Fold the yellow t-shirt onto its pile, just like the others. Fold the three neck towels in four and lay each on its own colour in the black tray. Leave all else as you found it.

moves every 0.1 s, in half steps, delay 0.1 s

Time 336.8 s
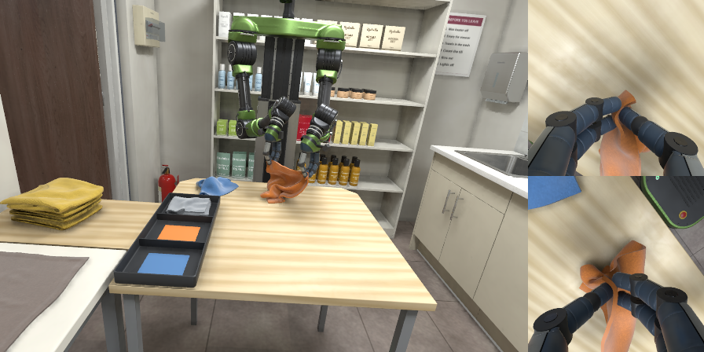C520 R515596568500600492558506581000t500489645i512505646m488505647e486581653 L550596539501600491423495436000t500510646i512497646m488495647e576575634

R476438449493474502500 L502436484495478504500
R479438446495476504500 L501432478496480502500
R478436443495480504500 L500432477498482503500
R477434442495480504500 L501432476498482503500
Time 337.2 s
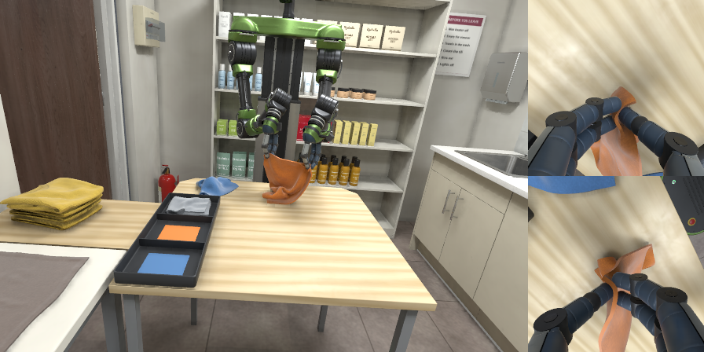C520 R511586560500599489546510588000t500489645i512505646m488505647e486579648 L551586536500599489431492428000t500510646i512497646m488495647e575573631

R478434440495480504500 L503436477498482503500
R478434440495480504500 L501436476496484502500
R479434439496480505500 L500438477496484502500
R480434437496480505500 L498438476495484504500
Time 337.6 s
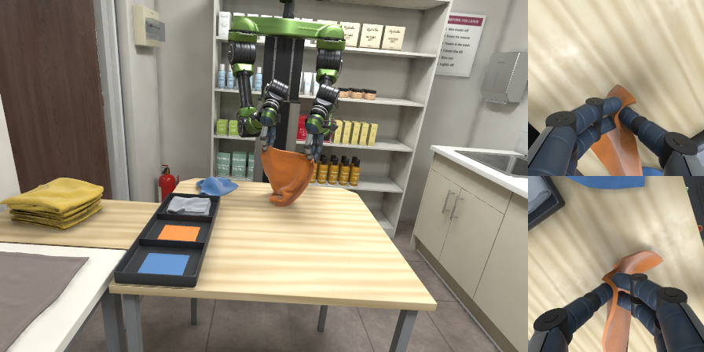C520 R508576550499599487537513592000t500490645i512505646m488505647e488576639 L551576531500599487438490422000t500510646i512497645m488495647e574570625

R482434435495480504500 L498436476495484504500
R484436435495480504500 L498434476495484504500
R484434435495480504500 L494432478496482502500
R486434436496480505500 L493432480498482503500
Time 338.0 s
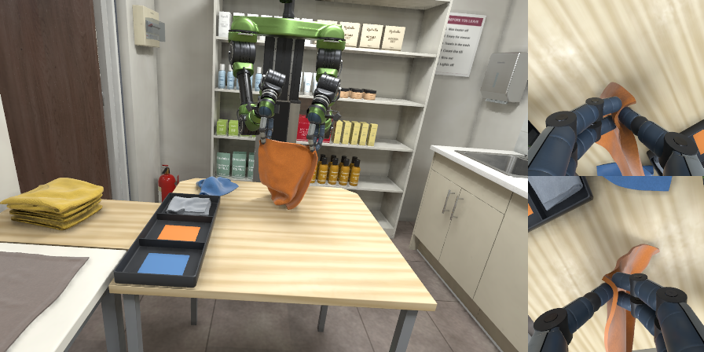C520 R505566540498599485526515595000t500490645i512504646m488504647e489571629 L551567527499599485445487417000t500510646i512497645m488495647e573566620

R486434436496480505500 L491432478498484503500
R485438441495482504500 L490436477496484505500
R490454457496486502500 L492452484
hold
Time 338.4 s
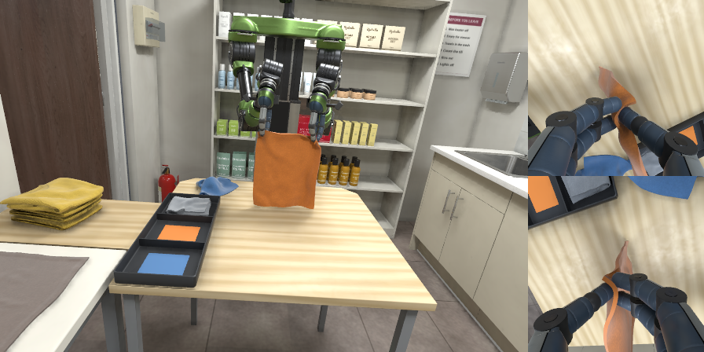C520 R503557530498599483516517597000t500490645i512504646m488504647e489564619 L550557523499599483453485413000t500510646i512497645m488495647e571561614

hold
R500494500
hold
hold
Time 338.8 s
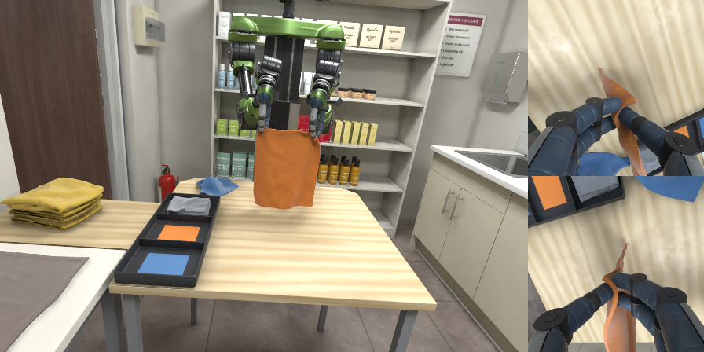C520 R503555528498598482513518597000t500490645i512504646m488504647e489562616 L549555523499598483455484412000t500510646i512497645m488495647e570559612

hold
hold
hold
hold
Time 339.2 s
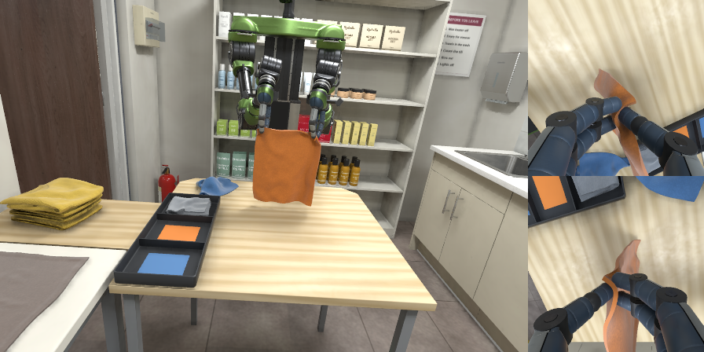C520 R503555527498598482513518597000t500490645i512504646m488504647e489562616 L549555523499598483455484412000t500510646i512497645m488495647e570559612

hold
hold
hold
hold
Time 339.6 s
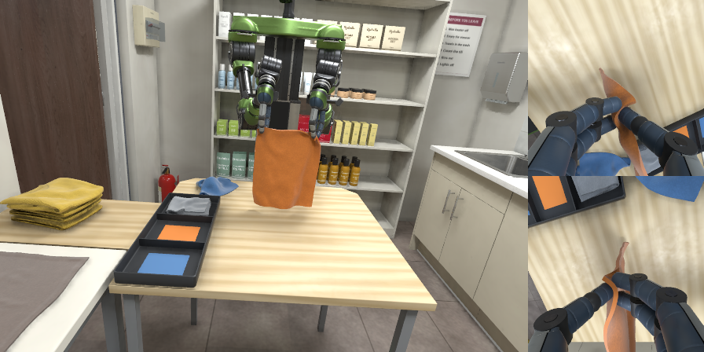C520 R503555527498598482513518597000t500490645i512504646m488504647e489562616 L549555523498598483455484412000t500510646i512497645m488495647e570559612

hold
hold
hold
hold
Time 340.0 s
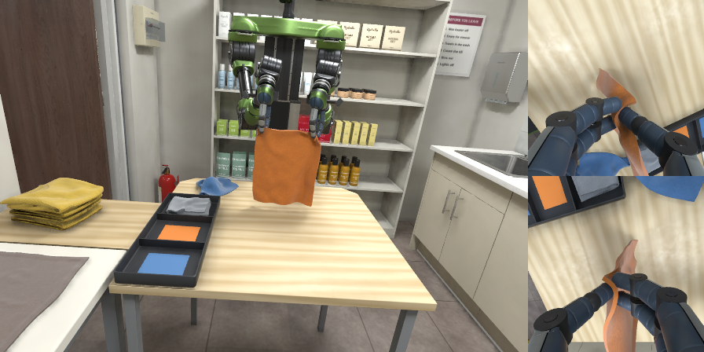C520 R503555527498598482513518597000t500490645i512504646m488504647e489562616 L549555523499598483455484412000t500510646i512497645m488495647e570559612

hold
hold
hold
hold
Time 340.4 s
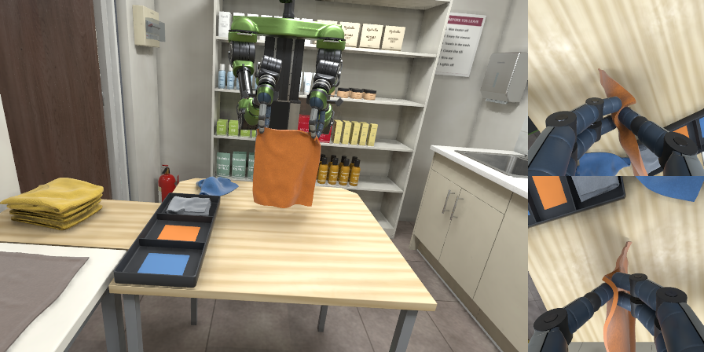C520 R503555527498598482513518597000t500490645i512504646m488504647e489562616 L549555523499598483455484412000t500510646i512497645m488495647e570559612

hold
hold
hold
hold
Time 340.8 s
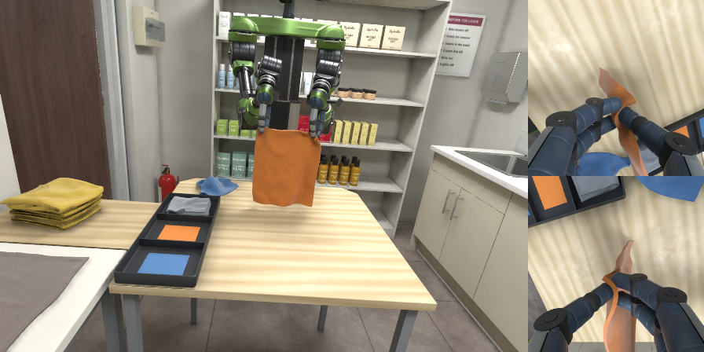C520 R503555527498598482513518597000t500490645i512504646m488504647e489562616 L549555523499598483455484412000t500510646i512497645m488495647e570559612

R496508515503500500500 L499506517501500498500
R495518529506500499500 L501514531504500498500
R495526539 L503522542506502499500
R497528546506500499500 L503524545506502499500
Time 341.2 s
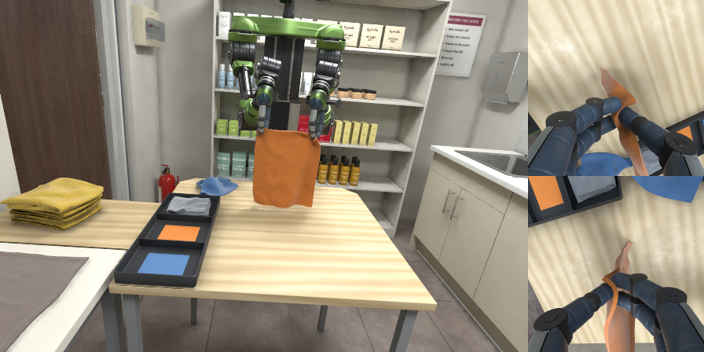C520 R502556530498599484513517598000t500490645i512504646m488504647e489562617 L549556525499599484455485412000t500510646i512497645m488495647e570560613

R497528546506500499500 L505528546506502499500
R497528546507500500500 L505530549506502499500
R499532547508498499500 L501536554508502499500
R500536553508498499500 L498538559508502499500
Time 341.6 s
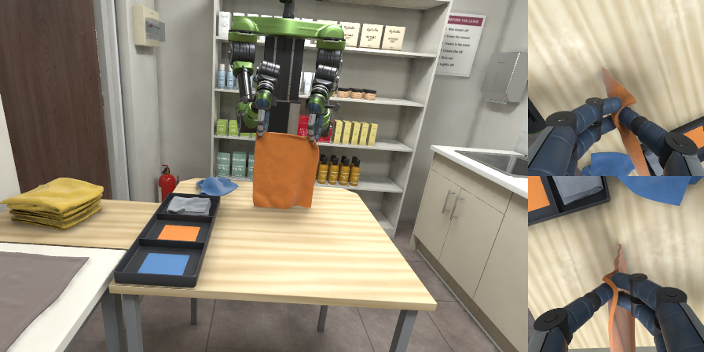C520 R502561536499599487514514598000t500490645i512504646m488504647e488566621 L550560532499599487454488412000t500510646i512497645m488495647e571564618

R499540557508498499500 L497542563508504499500
R496544560508498499500 L497544563508504499500
R496544560508498499500 L498544562508504499500
R498546562510498500500 L499544560508504499500
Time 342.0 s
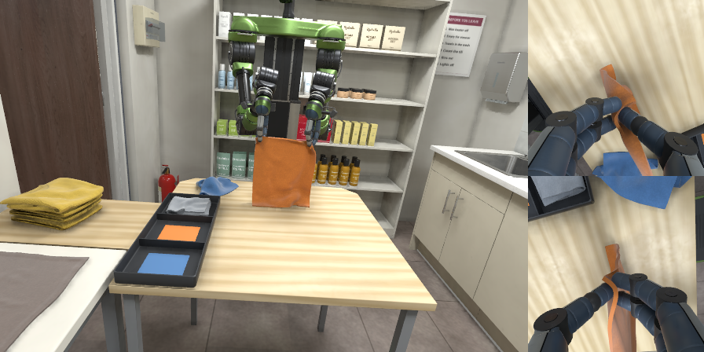C520 R502567545499600491512509599000t500490645i512504646m488504647e486571628 L550567541500600491452492413000t500510645i512497645m488495647e572569625

R501548561 L500548558508504499500
R502550560507498500500 L502550560
R503552558 L504552561506502499500
R502552557504498501500 L507554563
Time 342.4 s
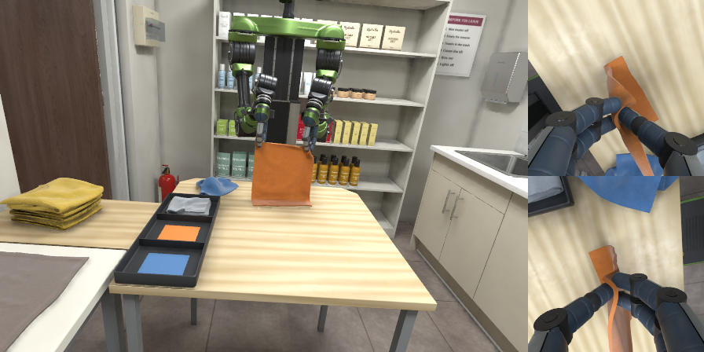C520 R502575554499600495512505599000t500490645i512504646m488504647e484575636 L550575550500600495450495413000t500510645i512497645m488495647e573574633

R502554557504498501500 L506554560506500499500
R500552556 L505556559
R499552557504498498500 L502554557506502499500
R499554557504500498500 L500556558
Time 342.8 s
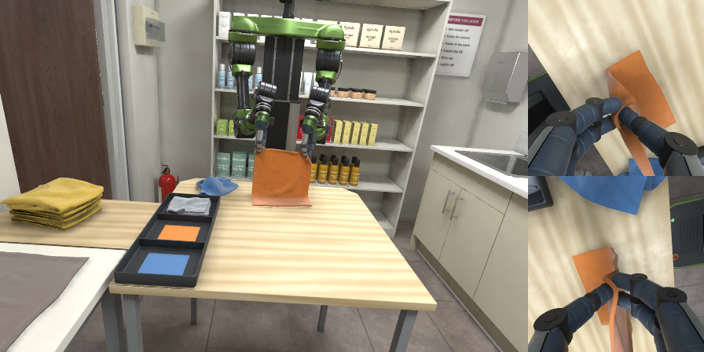C520 R502583563499600497511503599000t500490645i512504646m488504647e482580646 L550584560500600497450498414000t500510645i512497645m488495647e575579643

R499554557506498499500 L500554558
R500552553 L500550556503500500500
R499536540 L501536541503500500500
L502520524
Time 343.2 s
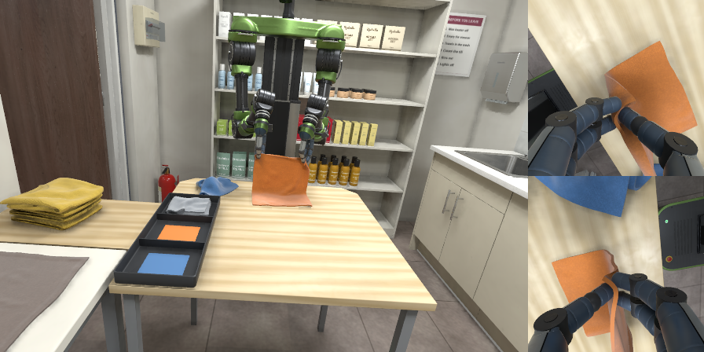C520 R502592571500600499510501600000t500490645i512504646m488504647e479583656 L550592568500600499449499414000t500510645i512497645m488496647e577582654

hold
hold
hold
hold
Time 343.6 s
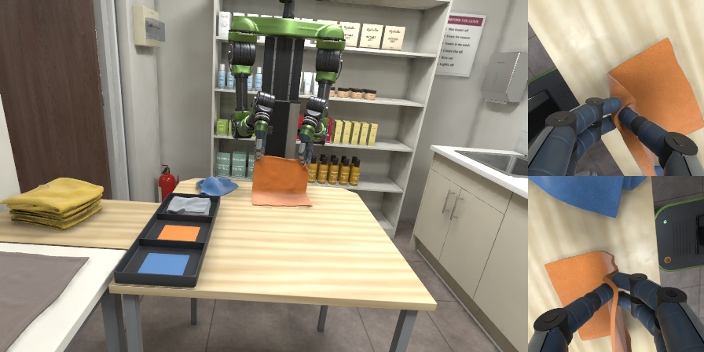C520 R502593573500600500510500600000t500490645i512504646m488504647e478583659 L550594570501600500449500414000t500510645i512497645m488496647e578583657

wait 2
R498506486 L500506493
R499514469500498500500 L498514483500498500500
R499518456500496500500 L498520473500496500500
R499520452 L499520469
